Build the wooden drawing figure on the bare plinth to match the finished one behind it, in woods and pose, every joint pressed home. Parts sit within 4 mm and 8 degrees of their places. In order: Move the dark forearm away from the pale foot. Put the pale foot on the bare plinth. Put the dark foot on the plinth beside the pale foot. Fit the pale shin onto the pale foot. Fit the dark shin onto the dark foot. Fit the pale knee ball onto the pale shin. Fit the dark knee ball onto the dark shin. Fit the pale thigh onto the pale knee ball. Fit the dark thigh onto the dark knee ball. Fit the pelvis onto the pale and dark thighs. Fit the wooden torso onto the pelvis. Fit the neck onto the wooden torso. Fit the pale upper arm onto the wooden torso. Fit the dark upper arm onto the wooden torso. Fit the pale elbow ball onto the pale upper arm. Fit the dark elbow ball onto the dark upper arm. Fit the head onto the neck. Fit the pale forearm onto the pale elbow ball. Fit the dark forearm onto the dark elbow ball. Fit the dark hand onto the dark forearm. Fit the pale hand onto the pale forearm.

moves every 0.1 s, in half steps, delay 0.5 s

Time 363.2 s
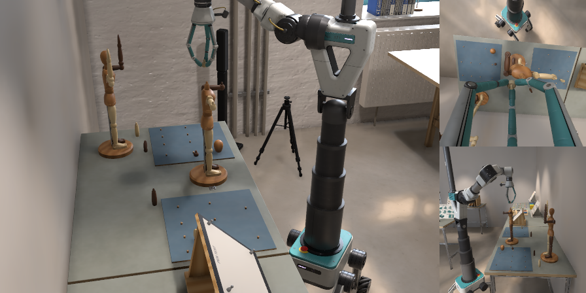C528 R485651695500600499475499403015t500483699i511505699m488505699e495588785

B469457482
B472461484
B476466486
B480471488
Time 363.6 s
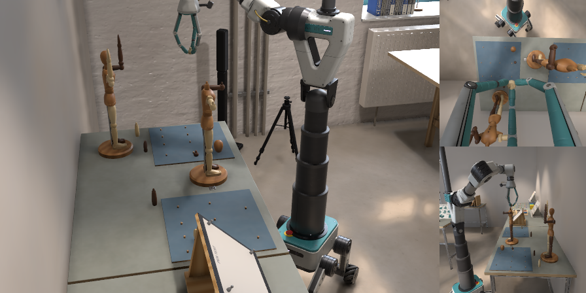C528 R471651732500600499469499405015t500483699i511505699m488505699e488587821

B484476490
B488482492
B492488495
B496494498
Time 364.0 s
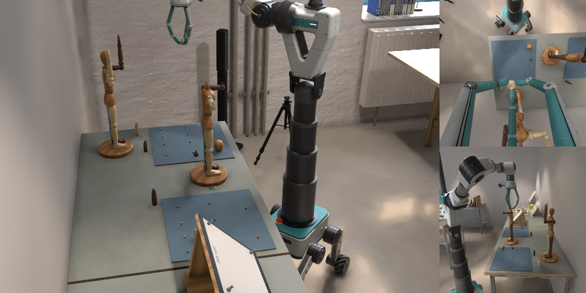C528 R461651765500600499463499407015t500483699i511505699m488505699e484587855

hold
hold
hold
hold
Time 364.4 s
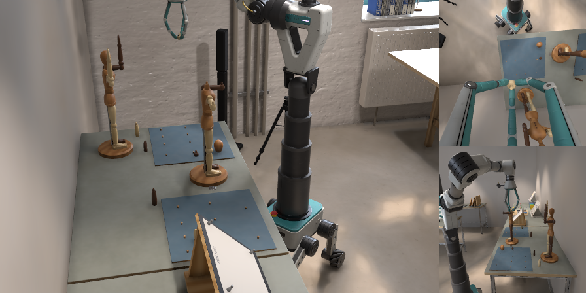C528 R458651779500600499460499408015t500483699i511505699m488505699e483586865

hold
hold
hold
hold
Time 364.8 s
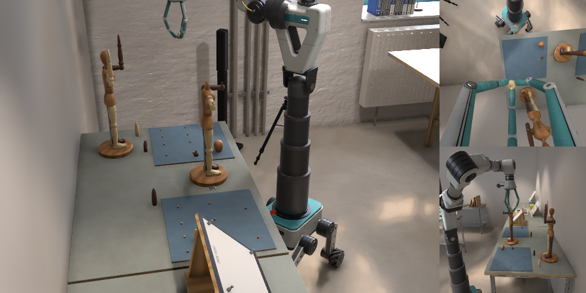C528 R458651780500600500460500408015t500483699i511505699m488505699e483586867

hold
R504474497
R500452492500504500500
R492434471500510500500
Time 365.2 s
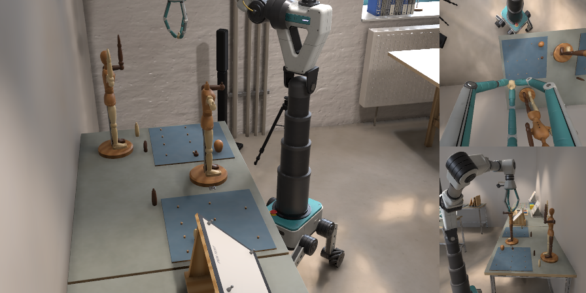C528 R457651780500600499460500408015t500483699i511505699m488505699e482587868

R483432446500518500500
R476446421500524500500
R471468408502526500500
R475496419500522502500
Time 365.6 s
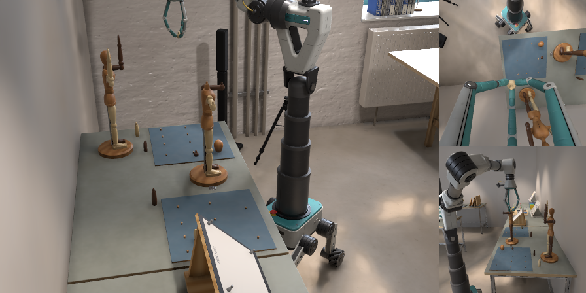C528 R457649780500600499460500408015t500483699i511505699m488505699e482587868

R484514440500516502500
R493516467
R500508488498504500500
hold
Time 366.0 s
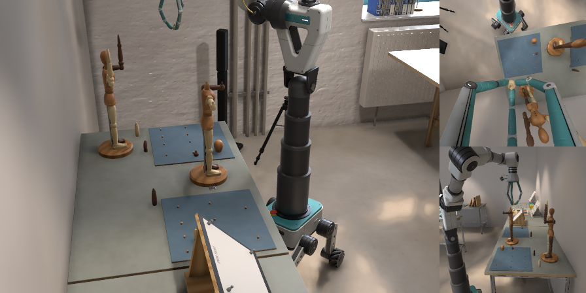C528 R453638769501600500448501414015t500483699i511505699m488505699e485572854

hold
Rt500516495i491489496
hold
B498504500
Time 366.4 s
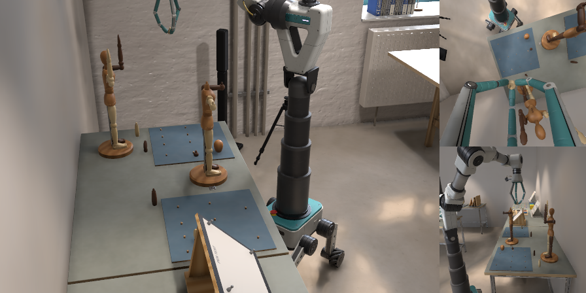C528 R450641761500600501442501418015t500483699i511505699m488505699e484569846

B493515502
B486529503
B482538504
B481539504
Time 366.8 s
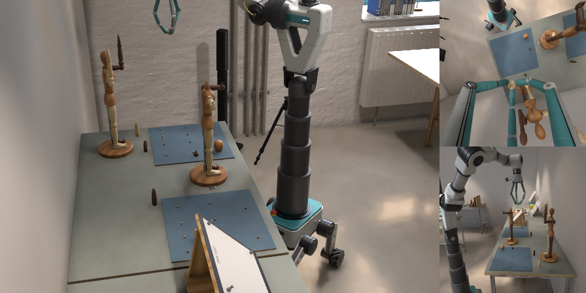C528 R450641761500600500442500418015t500483699i512505699m488505699e484569846

B485532503
B491517502
hold
hold
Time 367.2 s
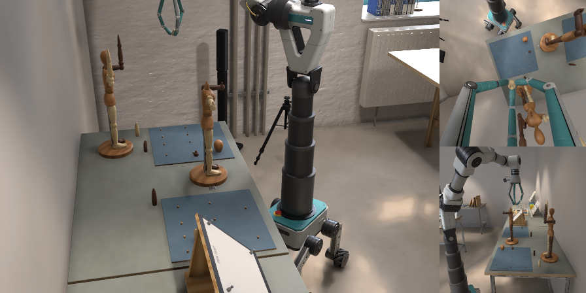C528 R457642759501600500443500418015t500483699i512505699m488505699e490569844

hold
hold
hold
hold
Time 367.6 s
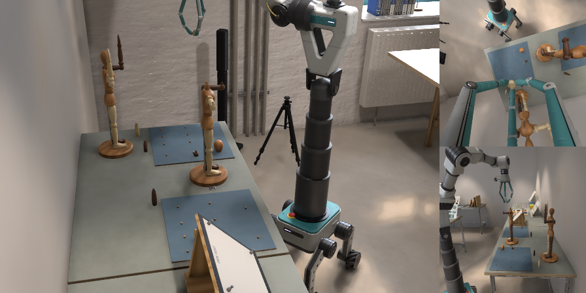C528 R476639751499600501444500417015t500483699i512505699m488505699e505568838

hold
hold
hold
hold
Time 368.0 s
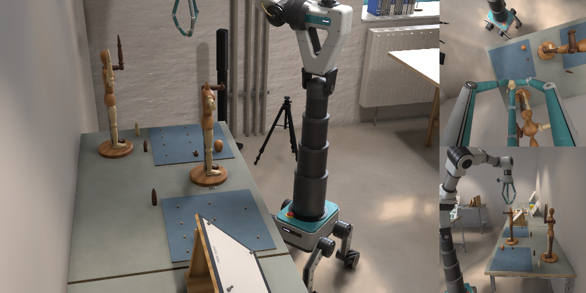C528 R469642756501600500443500418015t500483699i512505699m488505699e503570841

R501494504 B500500500
R502474502
R506452499
R514440499
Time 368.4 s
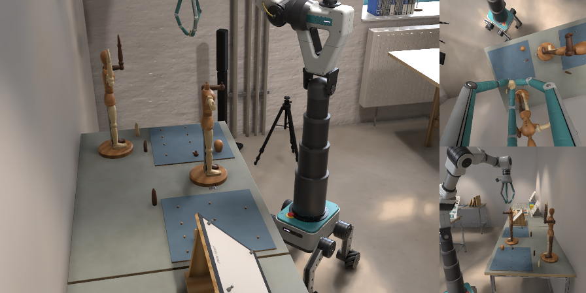C528 R472641753500600500444500417015t500483699i512505699m488505699e504569839

R525440501
R548448506500502500500
R575458509500504500500e515496523
R604470507500506500500e510504531
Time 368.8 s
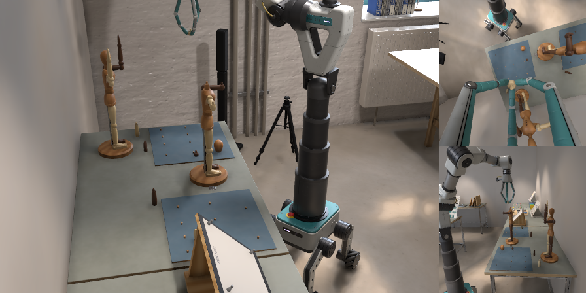C528 R471638754500600500444500417015t500483699i512505699m488505699e505568839

R621478504500508500500e516498527
R630488496502508500500e514496518
R632496485502508500500e505498505
R622504469500508498500e491502486
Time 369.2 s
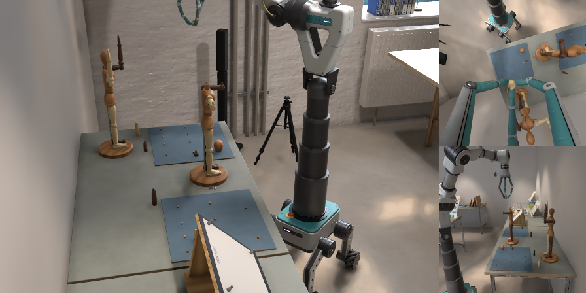C528 R476630754500600500443500418015t500483699i512505699m488505699e507566839

R607512454500508498500e481502467
R577520435500508498500e468506445
R547528421500508498500e457514427
R509536406500508498500e444528414
